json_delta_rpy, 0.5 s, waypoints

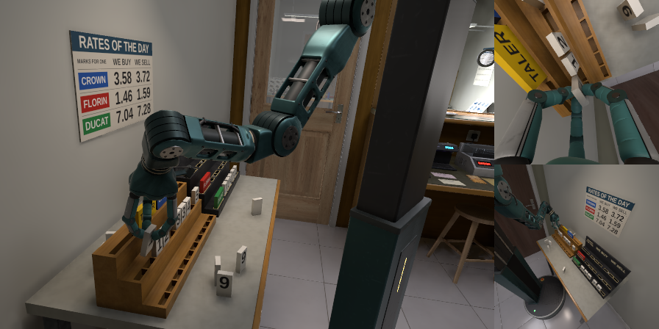R 207 462 154, 11 9 -99, -91 42 -6, 11, tips 0 -12 150, 16 9 153, -10 6 150. Base. Camera -324 753 503, 64 -70 -31, -72 -69 7

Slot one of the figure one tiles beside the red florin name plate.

{"arm": {"position": {"x": 48.1, "y": -64.7, "z": 60.0}, "rotation": {"roll": 6.0, "pitch": -0.4, "yaw": 5.3}, "grip": 0.00, "thumb": {"thumb_x": 0.0, "thumb_y": 4.9, "thumb_z": -2.1}, "index": {"index_x": -12.6, "index_y": -7.6, "index_z": -6.7}, "middle": {"middle_x": 6.6, "middle_y": -4.0, "middle_z": -3.7}}, "base": {"forward": 0.1, "left": 0.0, "turn_left": 0.0}}
